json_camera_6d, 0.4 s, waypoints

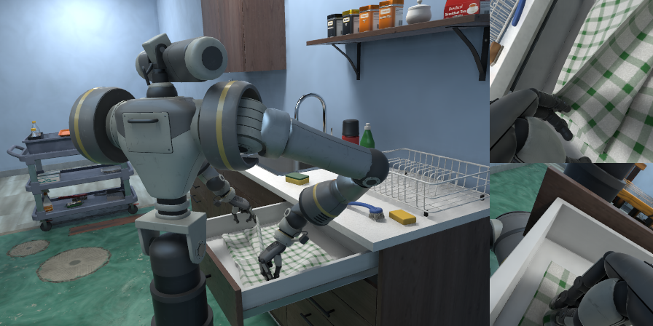R 82 353 1097, 10 99 8, -97 11 -21, 0, tips 12 30 105, 20 39 104, 5 38 105, -8 36 47, -18 35 43. L -9 232 1459, 4 89 45, -100 4 1, 43, tips 12 -19 104, 20 -92 103, 5 -58 105, -9 -34 56, -18 -33 50. Camera 1425, -6 -97 -25
{"right": {"position": [0.082, 0.353, 1.097], "rotation": [0.215, 0.061, -0.975, -0.972, 0.112, -0.208], "gripper": 0.000, "thumb": [0.012, 0.030, 0.105], "index": [0.020, 0.039, 0.104], "middle": [0.005, 0.038, 0.105], "ring": [-0.008, 0.036, 0.047], "little": [-0.018, 0.035, 0.043]}, "left": {"position": [-0.009, 0.232, 1.459], "rotation": [0.013, 0.447, -0.894, -0.999, 0.044, 0.007], "gripper": 0.043, "thumb": [0.012, -0.019, 0.104], "index": [0.020, -0.092, 0.103], "middle": [0.005, -0.058, 0.105], "ring": [-0.009, -0.034, 0.056], "little": [-0.018, -0.033, 0.050]}}

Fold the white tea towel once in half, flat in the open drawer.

{"right": {"position": [0.082, 0.353, 1.097], "rotation": [0.216, 0.061, -0.975, -0.972, 0.112, -0.208], "gripper": 0.000, "thumb": [0.015, 0.058, 0.093], "index": [0.015, 0.027, 0.099], "middle": [0.003, 0.026, 0.098], "ring": [-0.008, 0.036, 0.047], "little": [-0.018, 0.035, 0.043]}, "left": {"position": [-0.046, 0.237, 1.441], "rotation": [0.267, 0.360, -0.894, -0.963, 0.126, -0.238], "gripper": 0.043, "thumb": [0.013, -0.019, 0.104], "index": [0.018, -0.093, 0.102], "middle": [0.005, -0.058, 0.105], "ring": [-0.009, -0.034, 0.056], "little": [-0.018, -0.033, 0.050]}}
